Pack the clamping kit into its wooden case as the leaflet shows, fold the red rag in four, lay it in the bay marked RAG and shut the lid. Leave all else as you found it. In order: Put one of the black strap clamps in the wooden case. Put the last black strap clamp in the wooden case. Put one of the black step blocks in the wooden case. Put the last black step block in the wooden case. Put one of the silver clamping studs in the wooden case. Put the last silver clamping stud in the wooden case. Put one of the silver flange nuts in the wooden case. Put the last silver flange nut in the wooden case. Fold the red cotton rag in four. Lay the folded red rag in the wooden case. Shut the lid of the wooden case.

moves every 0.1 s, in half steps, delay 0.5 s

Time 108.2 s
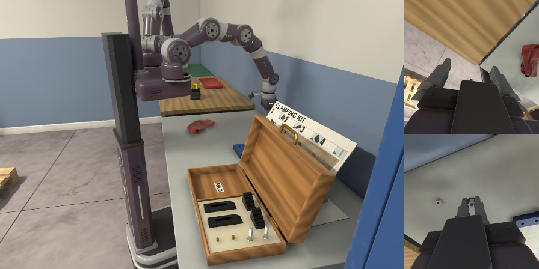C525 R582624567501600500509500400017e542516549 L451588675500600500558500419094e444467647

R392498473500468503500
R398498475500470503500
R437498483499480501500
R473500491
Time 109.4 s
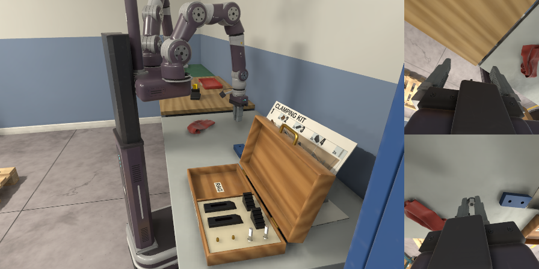C525 R546622559500600499546500411017e528499549 L451588675500600500558500419094e444467647

B474464459
R499498489503500500500 B468458450
R497498494 B465452444
B462448440
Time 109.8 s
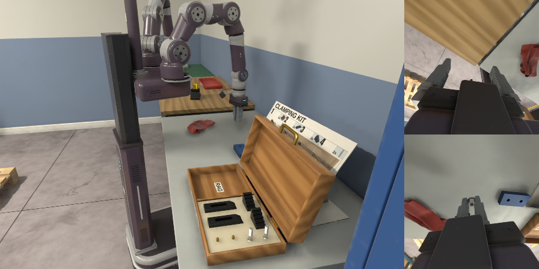C525 R545622553500600499544499410017e527499542 L454588672500600499556499417094e446467643

B459445436
B458445435
B460447437
B462449440
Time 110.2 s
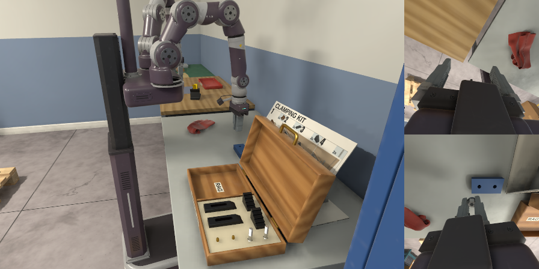C525 R539622516500600500531500405017e520499510 L465587647500600500544500410094e453467621

B465453445
B469458452
B476467461
B482475470
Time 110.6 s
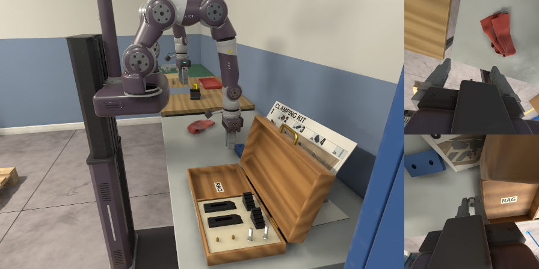C525 R523622471500600500513500401017e503499468 L474587613500600500527500404094e458467590

B488484481
B495492492
hold
R503498503499500501500
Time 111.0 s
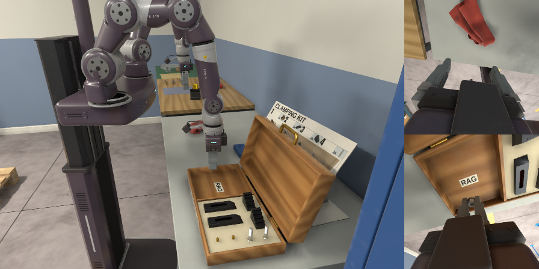C525 R505622438500600501499501400017e486499439 L477587586500600500513500401094e458467566

hold
hold
hold
R513502458501494499500
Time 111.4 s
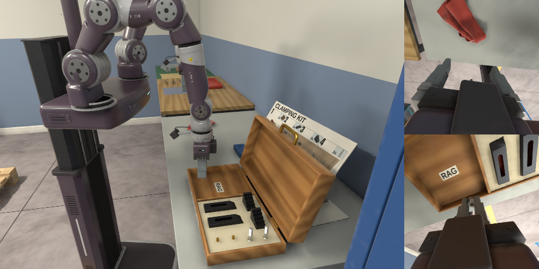C525 R500622431500600500495500400017e480499432 L477588580500600500509500400094e457467560

R534504420501490499500
R543506399500488500500
R544508394500486500500
R544508394500486500500
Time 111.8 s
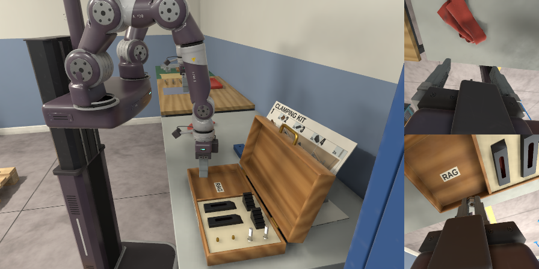C525 R500622432500600500495500400017e481499432 L478588580500600500509500400094e457467560

R543506396499486499500
R543506396499486499500
R543506399499486499500
R539512406499488499500
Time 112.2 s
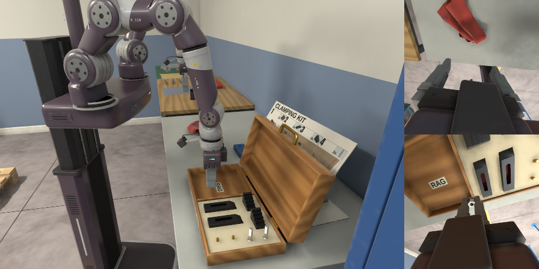C525 R509624414500600501504501400017e482503419 L478588580500600500509500400094e457467560

R534514418499488499500
R521510449
R507502480
R500498497
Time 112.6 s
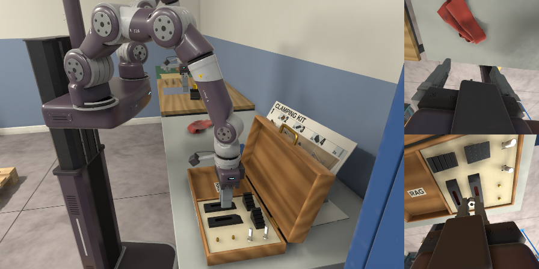C525 R518625392499600501514501401017e484511406 L478588580500600500509500400094e457467560

R497498500499500499500
hold
hold
R494502492
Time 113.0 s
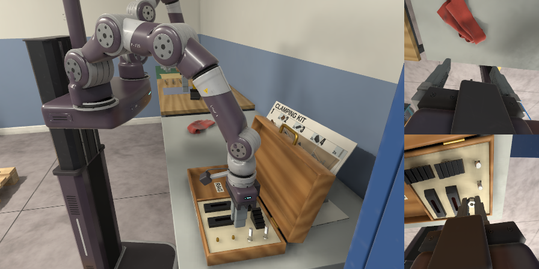C525 R523628381500600501520501402017e484517401 L478588580500600500509500400094e457467560

R489504482
R489504485
R494500492
hold
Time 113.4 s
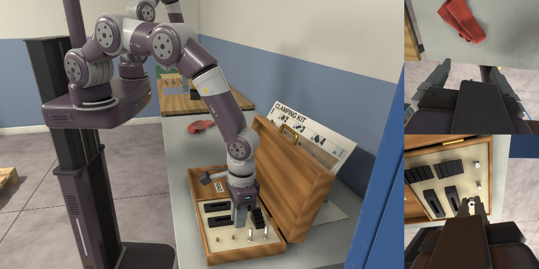C525 R523627381500600500520500402017e484517401 L478588580500600500509500400094e457467560

hold
hold
hold
R492508500
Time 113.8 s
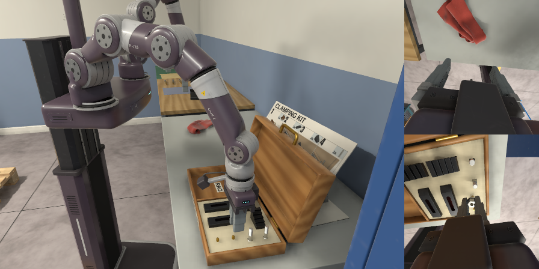C525 R522628378500600500520500402017e484518399 L478588580500600500509500400094e457467560

R486516498
R483520498
R486518498
R493514499
R497510500
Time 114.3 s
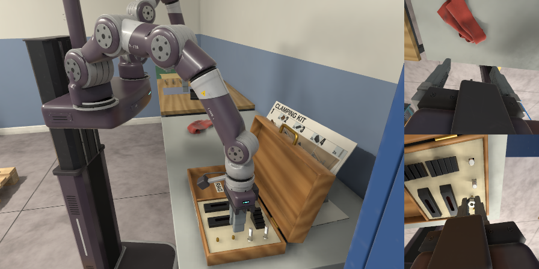C525 R522629378500600500520500402017e484519399 L478588580500600500509500400094e457467560

R501508501
R501508501
R500508500
R497510500
